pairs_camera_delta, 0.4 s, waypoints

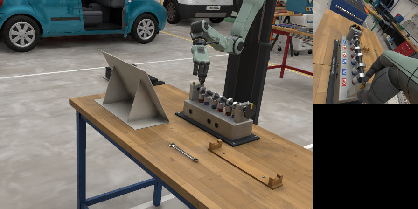R 217 -121 1813, -8 93 35, 3 36 -93, 13, tips 19 34 148, 20 79 150, 8 53 89, -13 48 79. Base. Camera 1549, 7 -93 -35

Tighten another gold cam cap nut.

position x=+0 y=+0 z=-1 rotation rx=+2.3 ry=-34.6 rz=-13.6 grip=-1 thumb thumb_x=+0 thumb_y=-1 thumb_z=+0 index index_x=+0 index_y=+0 index_z=+0 middle middle_x=+0 middle_y=+0 middle_z=+0 ring ring_x=+0 ring_y=+0 ring_z=+0 | base forward=+0 left=+0 turn_left=+0.0
